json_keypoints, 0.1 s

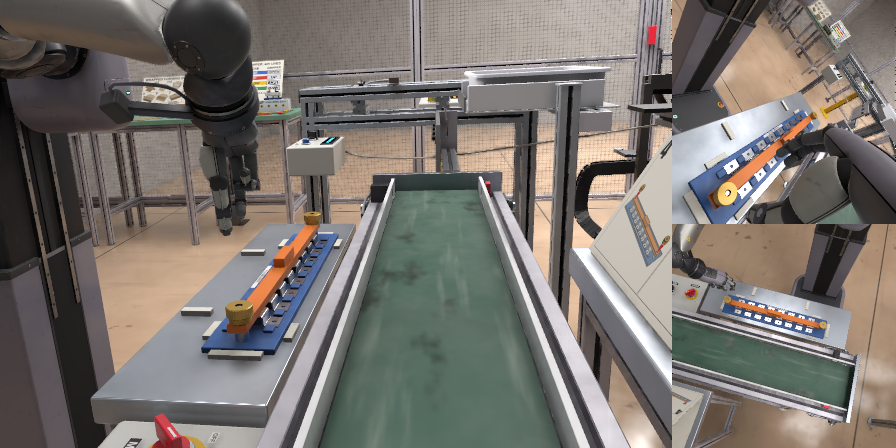R 447 -398 992, 0 0 -100, -20 98 0, 53, tips 12 6 105, 20 72 106, 5 72 106, -8 34 55. Base. Camera 656 -964 1138, -16 95 -26, 99 15 -5
{"arm": {"points": [446.8, -398.4, 1112.5, 454.1, -434.3, 992.5, 439.3, -362.5, 992.5], "thumb": [12.5, 6.1, 104.5], "index": [20.0, 71.9, 105.6], "middle": [4.9, 72.2, 105.6], "ring": [-8.2, 34.1, 55.0]}, "base": [0.0, 0.0, 0.000]}

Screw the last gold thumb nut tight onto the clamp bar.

{"done": true}
